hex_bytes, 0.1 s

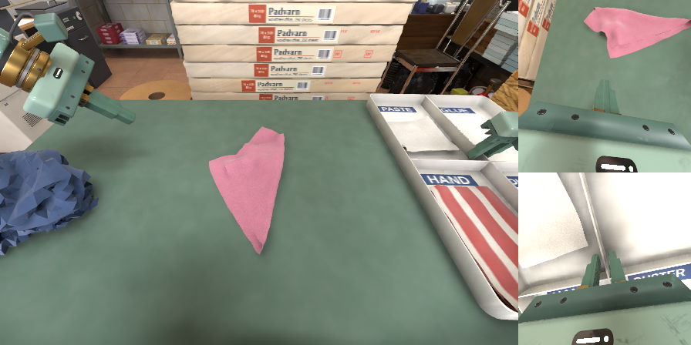R 544 354 383, 2 97 26, 100 0 -7, 18. L -253 227 349, 57 77 28, 0 34 -94, 0. Base. Head 0 48. Camera 1206, 0 74 67, 100 0 0

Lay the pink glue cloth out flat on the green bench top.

802801805800800800C47800800800800800800FFF800800800800800
